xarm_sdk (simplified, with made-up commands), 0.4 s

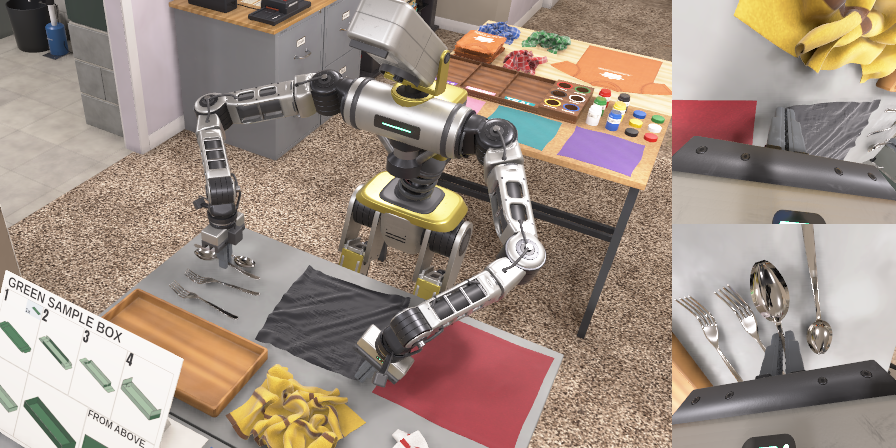R 418 -281 862, 0 0 -100, -100 -4 0, 6. L 536 168 841, -1 -42 -91, -1 -91 42, 2. Base. Camera 1433 566 1952, -71 -38 -59, -50 86 5
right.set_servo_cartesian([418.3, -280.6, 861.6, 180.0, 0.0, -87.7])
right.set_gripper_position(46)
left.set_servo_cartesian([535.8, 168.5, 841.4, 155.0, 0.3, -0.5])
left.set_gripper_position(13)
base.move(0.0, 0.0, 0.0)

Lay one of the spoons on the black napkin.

right.set_servo_cartesian([422.6, -219.8, 889.8, 179.9, 0.0, -87.7])
right.set_gripper_position(0)
left.set_servo_cartesian([535.9, 168.6, 841.2, 155.0, 0.3, -0.5])
left.set_gripper_position(0)
base.move(-0.2, 0.0, 0.0)
